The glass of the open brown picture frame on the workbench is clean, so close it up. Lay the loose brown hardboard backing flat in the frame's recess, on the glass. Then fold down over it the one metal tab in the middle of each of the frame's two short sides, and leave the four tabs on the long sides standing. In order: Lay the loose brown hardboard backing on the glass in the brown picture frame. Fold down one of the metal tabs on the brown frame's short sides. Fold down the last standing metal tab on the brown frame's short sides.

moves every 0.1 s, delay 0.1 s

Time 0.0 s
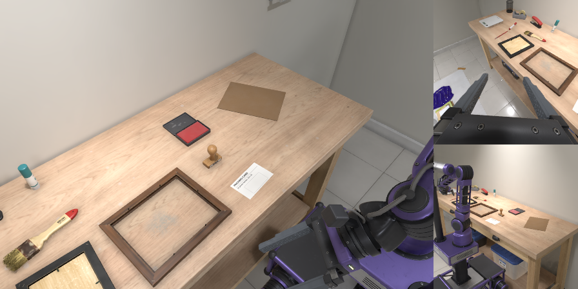C546 R520636304422562491495509599080e626563368

hold
R497500508498503500500
R491500521496507500500
R485500536493511500500
R481500548490515500500
R480500554488517500500
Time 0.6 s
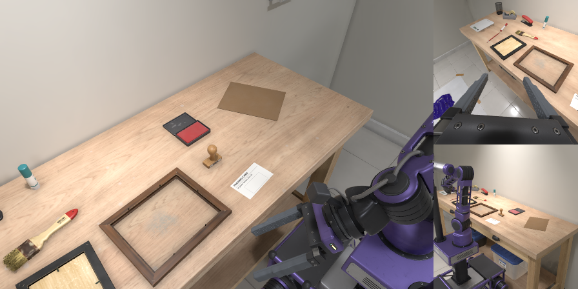C546 R514636319421562497511519597080e629563370

R481501556488518500500e504501507
R483501557489518501500e503501506
R485501557490518501500e504501502
R489502558490518501500e505501500
R492503557490517502500e504500499
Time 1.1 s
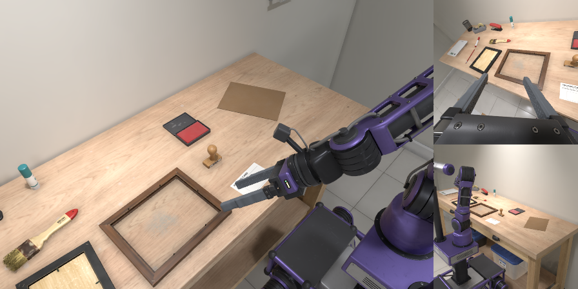C546 R505637351422562510542539582080e631564373

R495504559491517502500e503500499
R497505559491518502500e501500497
R500504559491518502500
R503504559492518503500
R507504559492517503500
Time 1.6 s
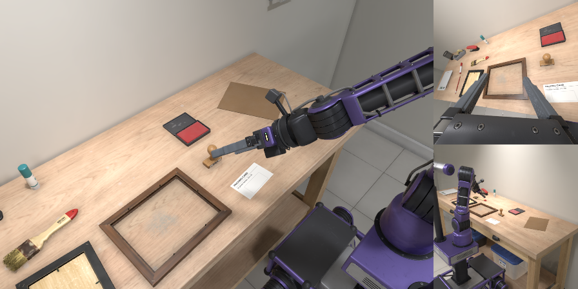C546 R504640383425561525563554555080e632564371

R510504559493517503500
R512504558493517503500e498499497
R514504557494517503500e496499497
R517503556494517504500e496499494
R521503555495517504500e495499493
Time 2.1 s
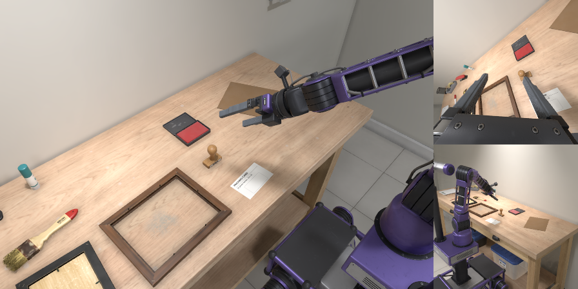C546 R512642415432561540572564525080e631563369

R524502556496517504500e495499494
R526501553496517504500e494499494
R528500552496517504500e493499495
R529500552496516504500e495500502
R526500545497514503500e498501507
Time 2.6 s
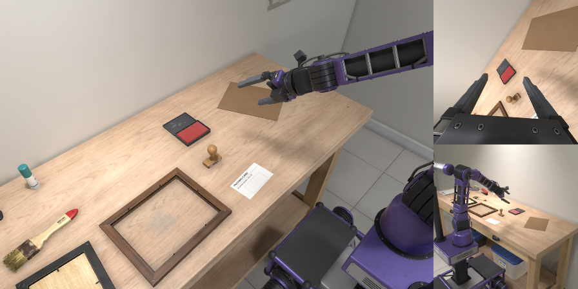C546 R527642445442560555570571496080e629563367

R519500532498511502500e499501508
R510500518499506501500e499501505
R504500508e498500501
Re499500499
Re499500499
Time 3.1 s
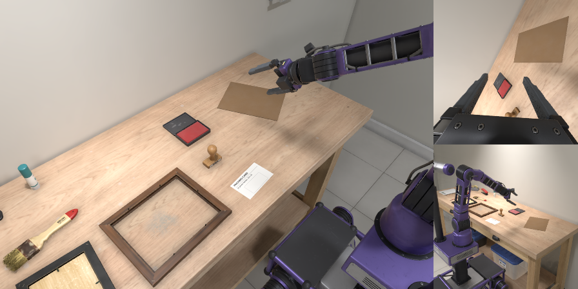C546 R532642455447560560568572488080e629563370

Re499500499
Re499500500
R500500500
hold
hold
R506502507
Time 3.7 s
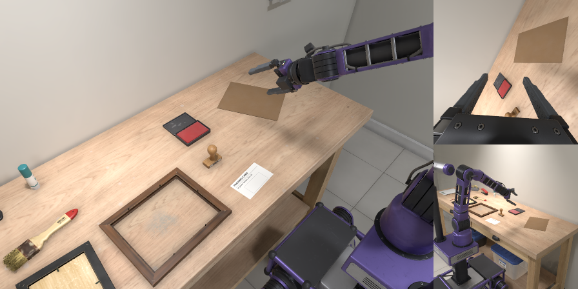C546 R532642455447560560568572488080e628563370

R516505519
R525507530
R530509535
R530509534
R524507529
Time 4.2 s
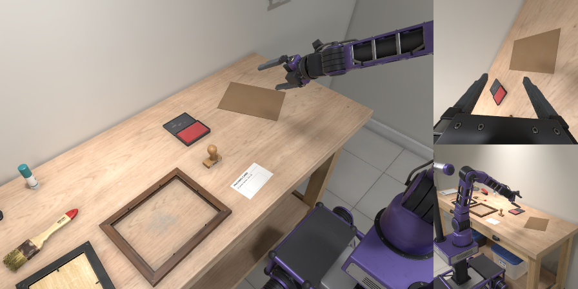C546 R544646468447560560568572488080e637567380

R516504518
R507502507
hold
hold
hold
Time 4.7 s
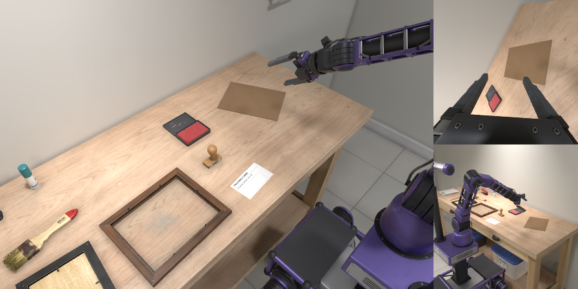C546 R550648475447560560568572488080e641569384

R499502500500500501500e491496494
R498504499499498502500e486495493
R497504499499497502500
R499501502500498502500
R499499502501499502500
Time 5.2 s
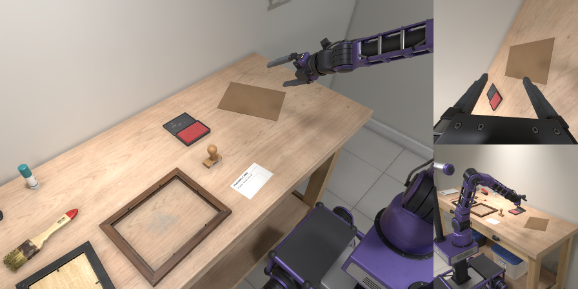C546 R549649475443559558566574489080e637567382

Re493498495
hold
hold
hold
hold
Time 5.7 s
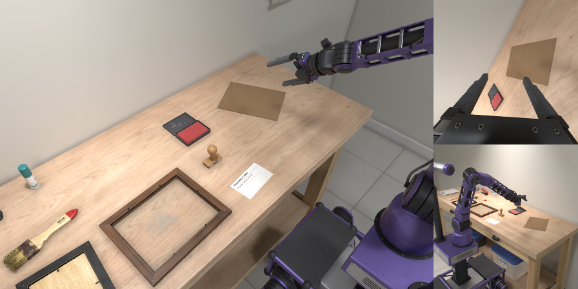C546 R549648475443558558565575490080e635567381

R504505505495511498500
R508509510489522497500
R505510512486528502500e486502510
R504511513485530508500e487505517
R499510512485530511500e487506518
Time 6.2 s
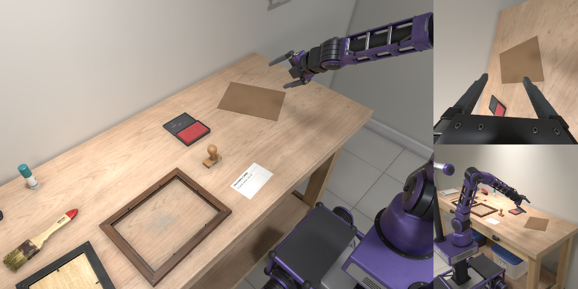C546 R551653480464568564551572452080e628567385

R498510512486530513500e488507520
R497511511488529514500e494510523
R496512510488529514500e498513527
R496512510488529515500e498514526
R495512509489529515500e497514526
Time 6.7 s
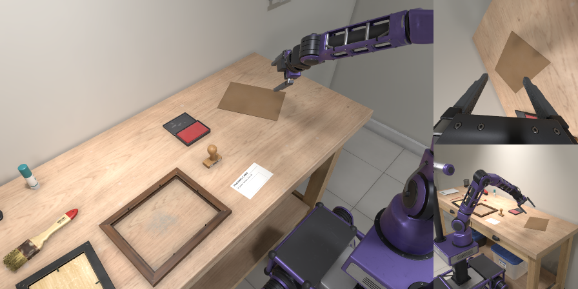C546 R549659486479576561495562421080e625573398

R495513508490529515500e496515525
R495514508490529515500e493515522
R495514507490529514500e494517523
R495515507491529513500e493518524
R494516506491530513500e493520524
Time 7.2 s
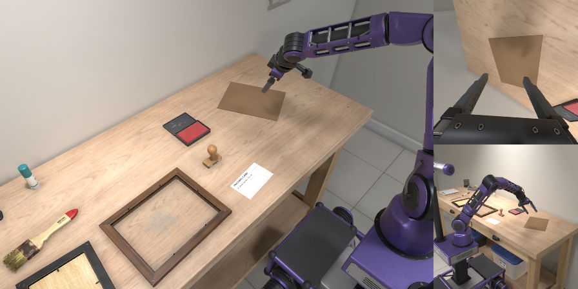C546 R547667490490583554438538431080e622582411

R494516505491530512500e490519521
R495517505492530511500e490520520
R494517504493530510500e489521520
R494518504493530510500e489523520
R494518503494530509500e488524518
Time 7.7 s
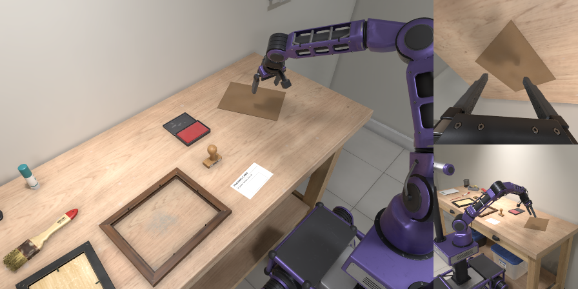C546 R544676493500590544404512475080e616594423

R495518502494530507500e487526517
R495519502495531506500e486526516
R495519501496531506500e483523513
R495519499496530505500e484524512
R497516499497524503500e487521509
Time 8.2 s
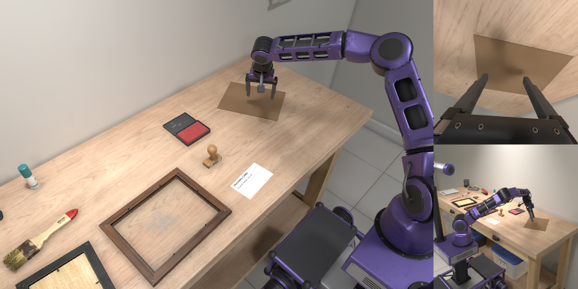C546 R541686494511594532405501532080e608608431

R498511499498517501500
R500505499500509500500
R500502500500503500500
hold
hold
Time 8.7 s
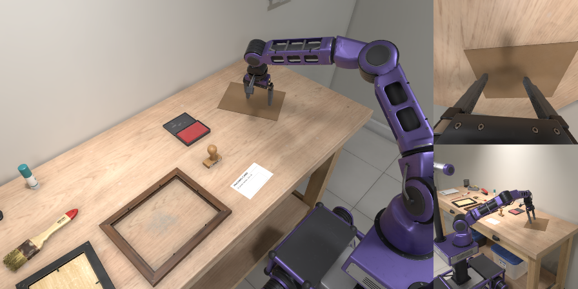C546 R540690493515595528412500548080e605612432

R501508501
R503517503501500501500
R502519502
R502515499
R506509493501497499500
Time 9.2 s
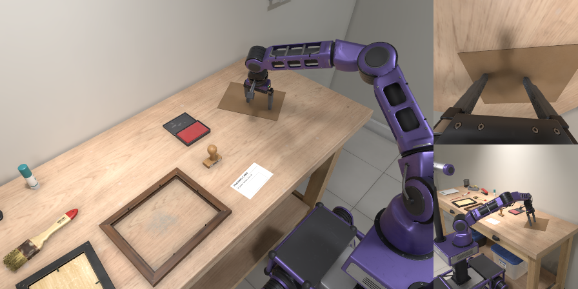C546 R541696494515595529412499548080e606614433

R513508485501494498500
R521508475501490498500
R528508468501487499500
R533508466500486500500
R534508467498485500500
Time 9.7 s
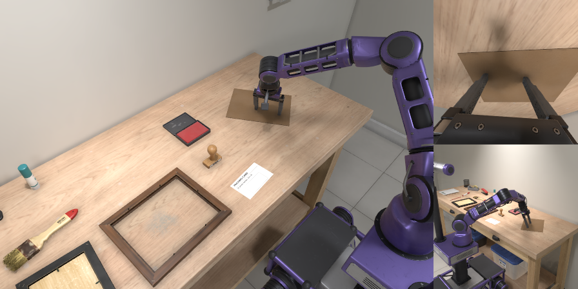C546 R550696483511593535405500532079e616605430

R536508469497485500500
R538508472497485500500
R540508475497485500500
R542508478497485499500
R544508483497485499500
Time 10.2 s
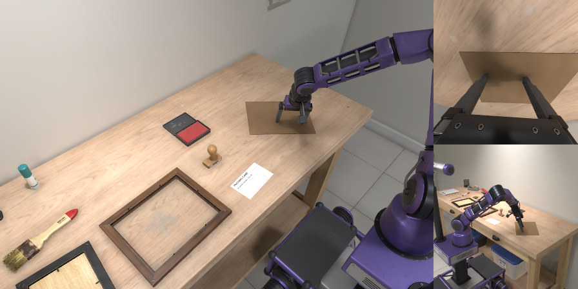C546 R569696468501594535400500504079e637593421

R546508486497485499500
R548508491497486499500
R548508495498486499500
R547508500498485499500
R547508504499485499500
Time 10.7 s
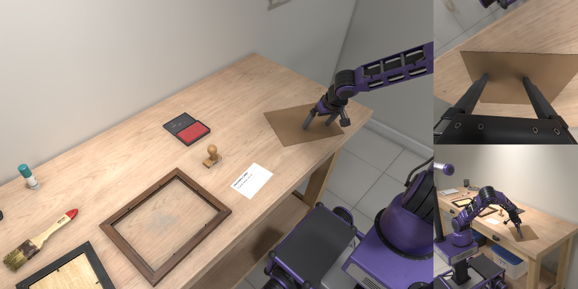C546 R595696463491594532404500472079e664589405

R547508509499485499500
R546508512499485499500
R546508515499485499500
R545508518500485499500
R543508520500485500500
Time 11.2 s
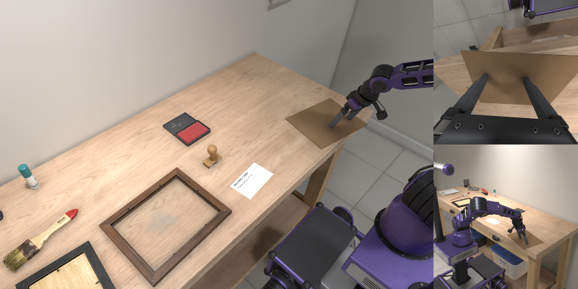C546 R618696470483594528416501446080e685600395

R541508520500486500500
R532508516500489499500
R522508512500493499500
R512508506
R507508503499499499500
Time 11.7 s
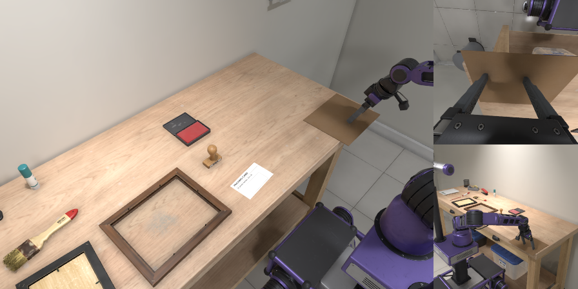C546 R631696477477594526426500433080e694610393

hold
hold
R506508497
R508507493
R508508492
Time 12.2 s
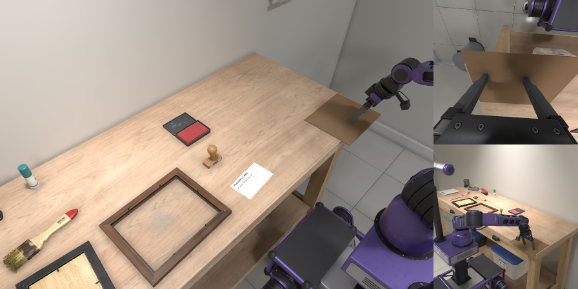C546 R633696476477594526426500433079e695610391

R505506493
R503501495
R501493498e500498498
R499481499e499494496
R498472499e498490493
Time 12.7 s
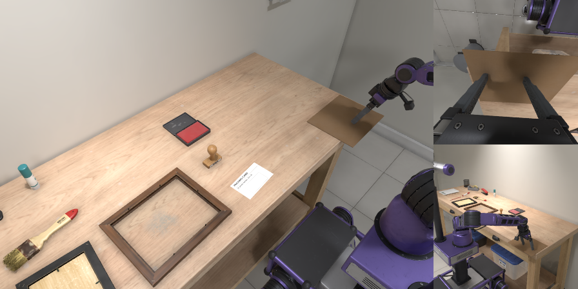C546 R633692474478594525426500433080e696608389

R499474499
R500481499
R500490499
R499497500
hold
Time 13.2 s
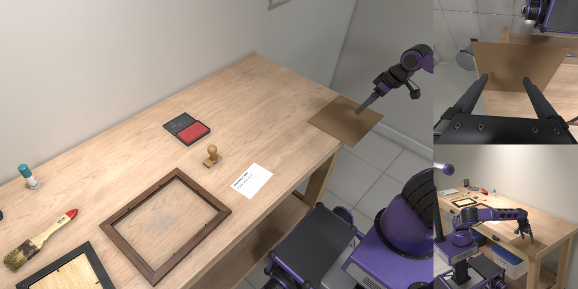C546 R633683474478594525426501432080e695605387

hold
R498496512507500502500
R496491526514500505500
R493484534520499507500
R492477538524498509500
